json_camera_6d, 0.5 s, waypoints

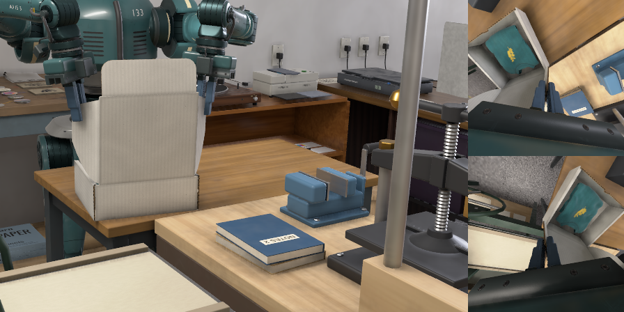R -316 -84 1504, 13 96 26, 41 -29 87, 7. L -66 -103 1615, -12 98 14, 96 15 -23, 6. Base. Camera 561, 4 -96 -27
{"right": {"position": [-0.316, -0.084, 1.504], "rotation": [-0.905, 0.004, 0.426, 0.407, -0.287, 0.867], "gripper": 0.007}, "left": {"position": [-0.066, -0.103, 1.615], "rotation": [0.247, -0.108, 0.963, 0.962, 0.150, -0.230], "gripper": 0.006}, "base": [0.000, 0.000, 0.000]}

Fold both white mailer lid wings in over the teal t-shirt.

{"right": {"position": [-0.316, -0.084, 1.504], "rotation": [-0.902, 0.007, 0.431, 0.410, -0.289, 0.865], "gripper": 0.004}, "left": {"position": [-0.066, -0.103, 1.615], "rotation": [0.253, -0.109, 0.961, 0.960, 0.149, -0.235], "gripper": 0.004}, "base": [0.000, 0.000, 0.000]}
